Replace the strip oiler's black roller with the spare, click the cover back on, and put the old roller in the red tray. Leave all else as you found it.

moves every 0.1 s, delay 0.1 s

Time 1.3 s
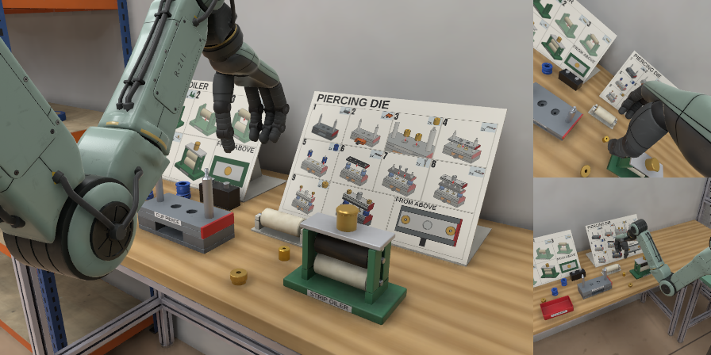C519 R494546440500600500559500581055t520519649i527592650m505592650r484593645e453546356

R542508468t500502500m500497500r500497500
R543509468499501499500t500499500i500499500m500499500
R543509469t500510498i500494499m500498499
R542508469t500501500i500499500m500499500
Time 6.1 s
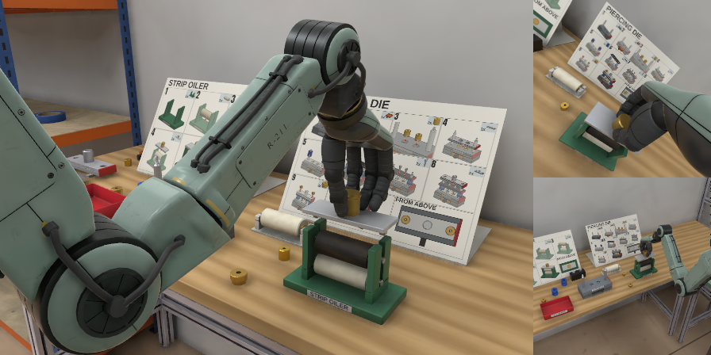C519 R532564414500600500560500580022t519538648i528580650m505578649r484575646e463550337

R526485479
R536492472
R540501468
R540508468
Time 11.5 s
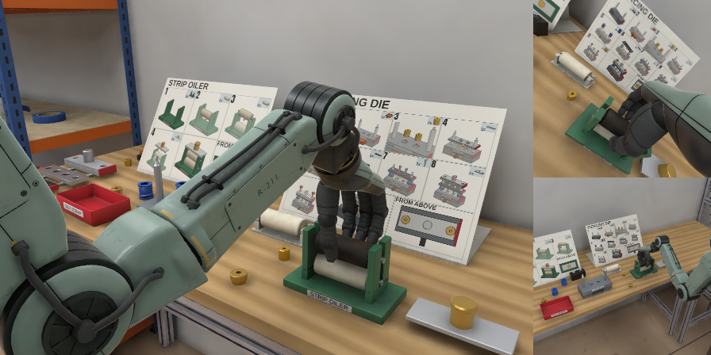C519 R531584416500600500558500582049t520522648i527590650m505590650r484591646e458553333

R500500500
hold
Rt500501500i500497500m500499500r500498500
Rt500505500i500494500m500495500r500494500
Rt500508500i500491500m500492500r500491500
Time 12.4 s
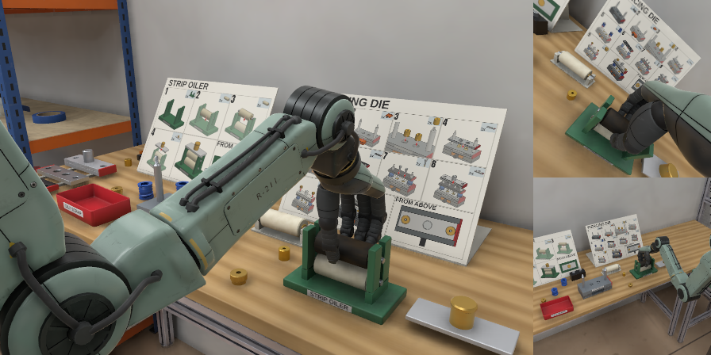C519 R531584416500600500558500581035t520528649i527582651m505582650r484581646e457553332

Rt503533489i500480494m500492496r500495498
Rt505544483i499473491m501488495r501493498
Rt504542483
Rt504543483i499472491m501487496
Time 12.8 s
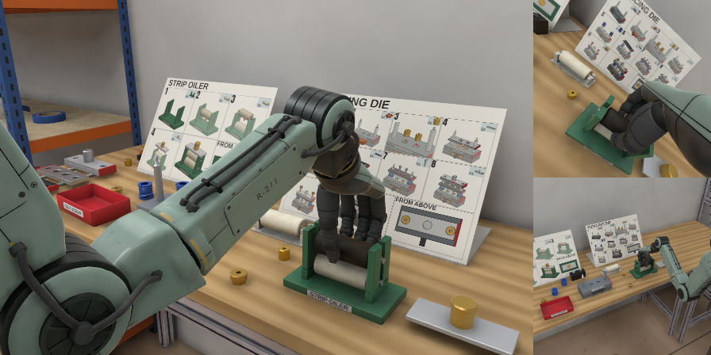C519 R531584416500600500558500582033t520530648i527582650m505582649r484581646e457553332

Ri500471490r500493498
hold
R499499500
R499495500
R500490499
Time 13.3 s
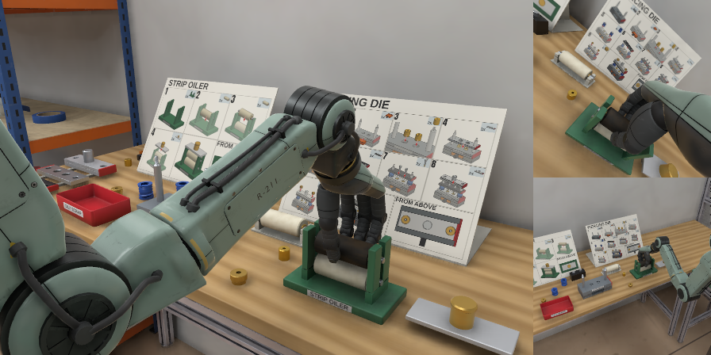C519 R531584416500600500558500582032t520530648i527582650m506582650r484581646e457553332

R500485499
R500482500
R500480500
R500478499
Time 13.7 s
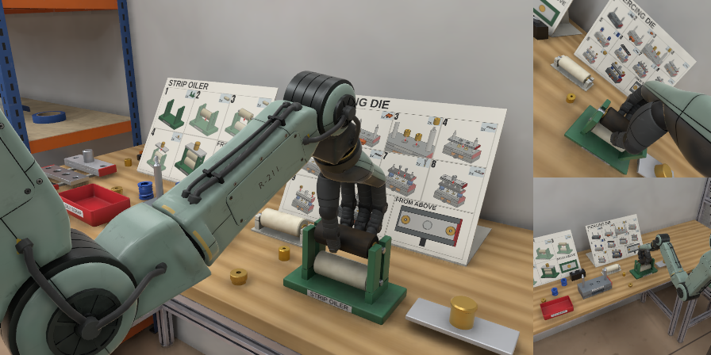C519 R531579416500600500558500582032t520530648i527582650m506581650r484581646e459552334

R504473499
R511469498
R528474494
R543484490
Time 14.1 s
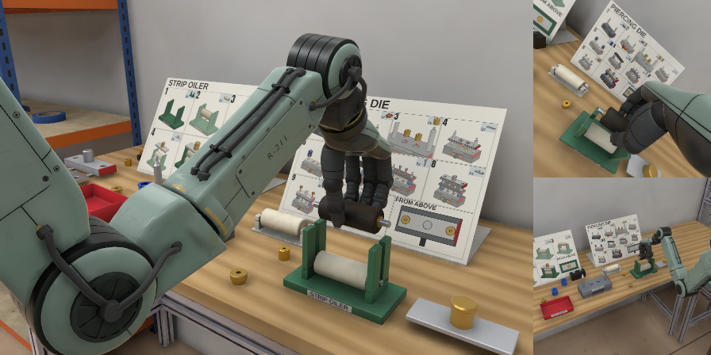C519 R533567415500600500558500581032t521530648i527582650m506581650r484580646e463550337

R551498489
R551511489
R549521489
R546527489
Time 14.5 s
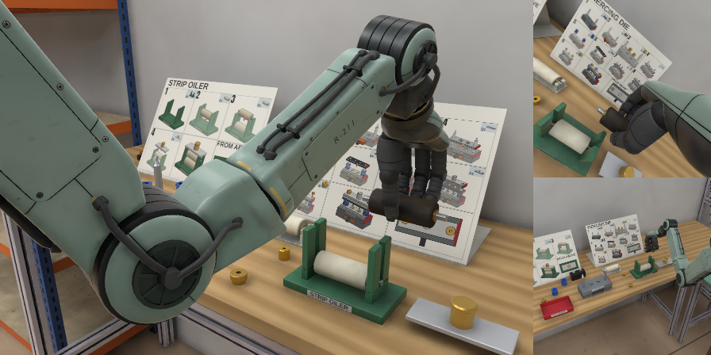C519 R554566411499600500558501582032t521530648i527582650m506581650r484580646e476544339

R542532490
R538536491
R532540493
R525542495
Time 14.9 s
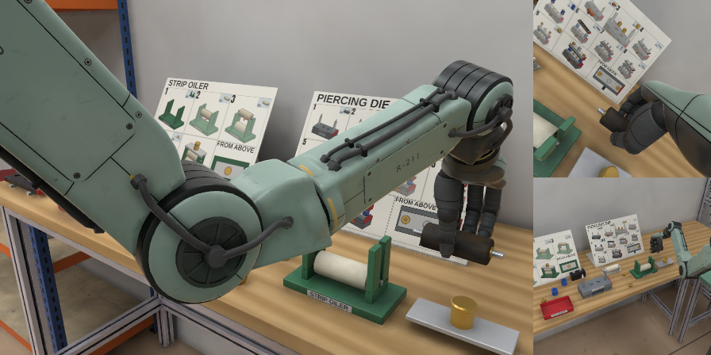C519 R573580406499600500558501582032t521530648i527582650m506581650r484580646e486539339

R514538497
R506530498
R501520499
R500512500
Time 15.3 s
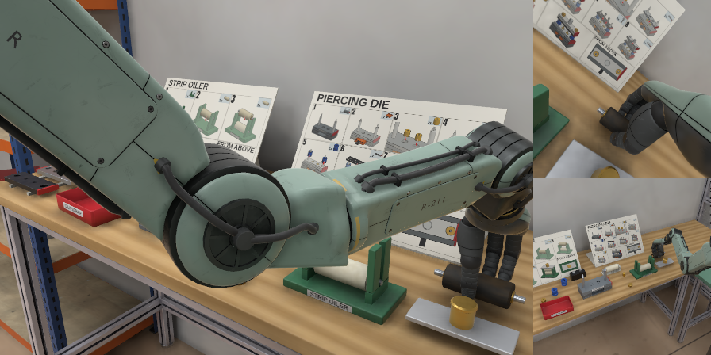C519 R581596405499600500558501582032t521530648i527582650m506581650r484580646e491536339

R499506500
Rt502543482i499472490
hold
hold
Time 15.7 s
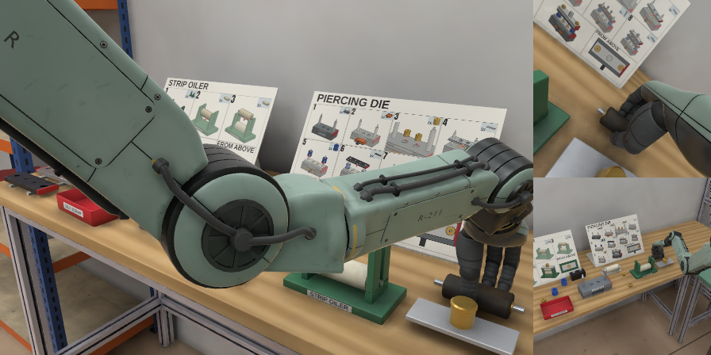C519 R581599404500600500558500581032t521530648i527582650m506581650r484580645e491536339

Rt500523494i500485496m500493498r501497499
R500500500t501500500i501500500m500499500r501500500
Rt500499500m500501500r500501500
Ri500501500
R499500500500499500500t500501500i500501500m500501500r499501500
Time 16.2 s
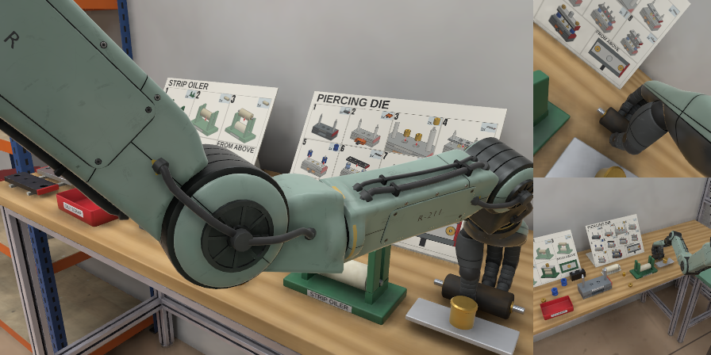C519 R581599404500600500558500581036t521527649i527583650m505582650r484580646e491536339

R499499500t500500499m500501500r500502500
R500493500500500500500t500496500i500504500m500505500r500505500
R500485501t499492500i500508500m500510500r500509500
R498473502t499493500i500507499m500508500
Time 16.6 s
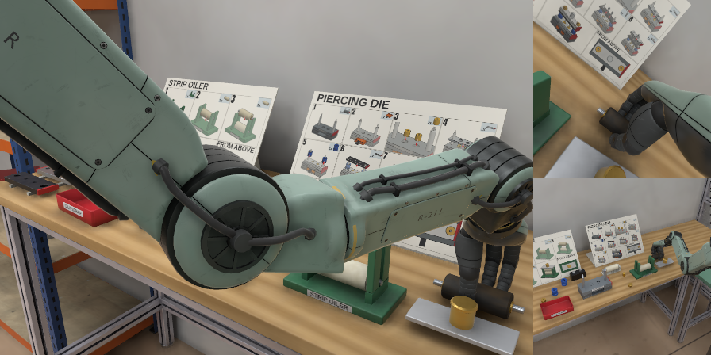C519 R581598404500600500557500582039t521526648i527585651m505584650r484583646e490536338

R494464505t499497500i500503499m500503500
R483464515t499501500m500499500
R471469526i500499500
R463478532
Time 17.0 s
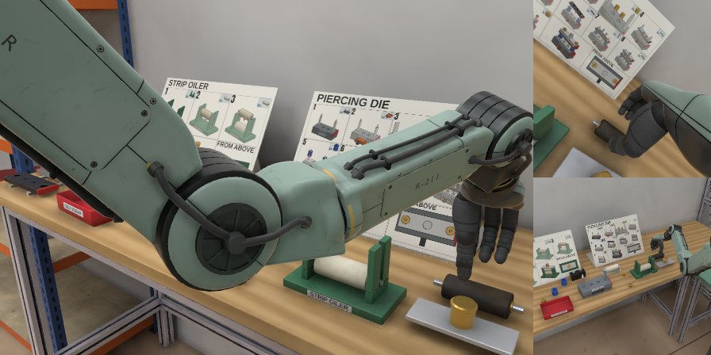C519 R577584408500600500558499582051t520520648i527591650m505591650r483591646e488537340

R460485535
R458491536
R459493536
R459497536
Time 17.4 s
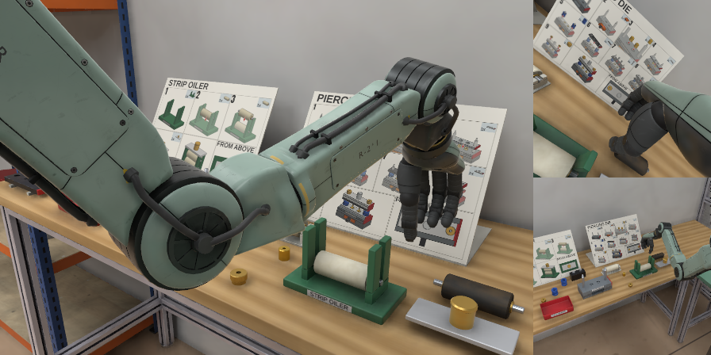C519 R560576423501600500558500582050t519522649i527590650m505590650r483591646e480540345

R459499536
R459500536
R459500536
R459502536
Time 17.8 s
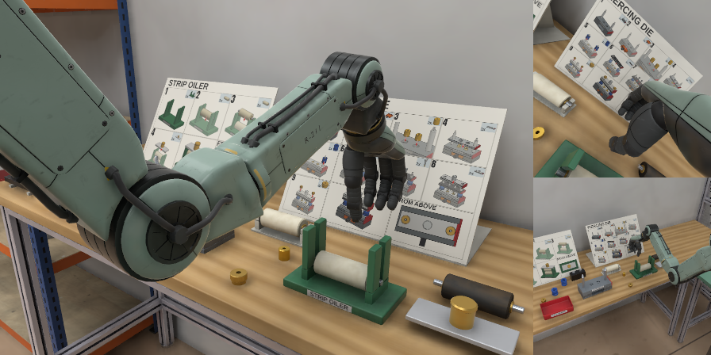C519 R541576439500600500558500582050t519522649i527590650m505590650r483591646e471542351

R459504536
R459505536
R460506535
R465506531
